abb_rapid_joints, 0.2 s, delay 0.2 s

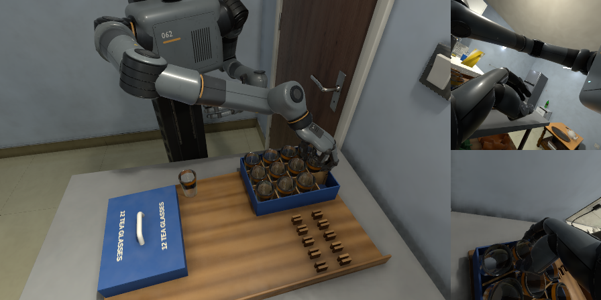R joints 90 25 -98 87 53 -49 78, 608 141 90, 1 0 -100, 91 42 1, 42, tips 17 18 123, 26 77 124, 6 76 124, -13 42 57. L joints -37 15 -14 141 103 -70 -18, 244 -10 149, -42 -89 -15, -76 44 -47, 15, tips 17 -31 123, 25 -63 124, 6 -63 124, -14 -63 121. Torso joints 685. Camera 916 -343 627, -64 37 -68, 54 84 -5
T_ROB_R: MoveAbsJ [90.2,24.5,-97.9,87.5,52.5,-49.3,77.7], vmax, fine, tool0;
T_ROB_R: g_MoveTo 41.9;
T_ROB_R: Set_thumb [17.0,18.1,123.3];
T_ROB_R: Set_index [26.3,77.1,124.4];
T_ROB_R: Set_middle [5.6,75.8,124.4];
T_ROB_R: Set_ring [-13.5,42.1,56.8];
T_ROB_L: MoveAbsJ [-36.5,14.6,-13.6,141.1,102.6,-70.5,-17.8], vmax, fine, tool0;
T_ROB_L: g_MoveTo 15.2;
T_ROB_L: Set_thumb [16.6,-31.2,123.4];
T_ROB_L: Set_index [24.9,-62.7,124.4];
T_ROB_L: Set_middle [5.6,-63.1,124.3];
T_ROB_L: Set_ring [-14.0,-63.4,121.2];
Set_torso [684.9];

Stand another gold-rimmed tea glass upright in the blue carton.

T_ROB_R: MoveAbsJ [90.2,24.6,-98.0,87.5,52.5,-49.3,77.7], vmax, fine, tool0;
T_ROB_R: g_MoveTo 47.4;
T_ROB_R: Set_thumb [16.7,15.2,123.4];
T_ROB_R: Set_index [26.3,79.6,124.7];
T_ROB_R: Set_middle [5.6,79.5,124.5];
T_ROB_R: Set_ring [-13.2,41.3,57.3];
T_ROB_L: g_MoveTo 15.6;
T_ROB_L: Set_thumb [16.5,-30.6,123.4];
T_ROB_L: Set_index [24.8,-62.9,124.4];
T_ROB_L: Set_middle [5.6,-63.2,124.3];
T_ROB_L: Set_ring [-14.6,-63.3,121.2];
